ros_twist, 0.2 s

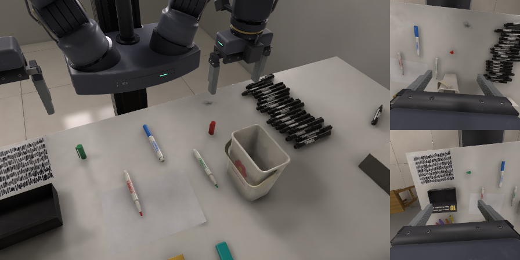R 480 -336 242, 0 0 -100, 0 100 0, 110. L 503 106 204, 0 0 -100, 0 100 0, 110. Camera 885 -222 556, -58 36 -73, 45 89 7

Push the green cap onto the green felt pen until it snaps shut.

right_twist: {linear: {x: 0.000, y: 0.000, z: 0.000}, angular: {x: 0.00, y: 0.00, z: 0.00}}
right_gripper: {position: 0.070}
left_twist: {linear: {x: 0.000, y: -0.001, z: 0.002}, angular: {x: 0.00, y: 0.00, z: 0.00}}
left_gripper: {position: 0.070}
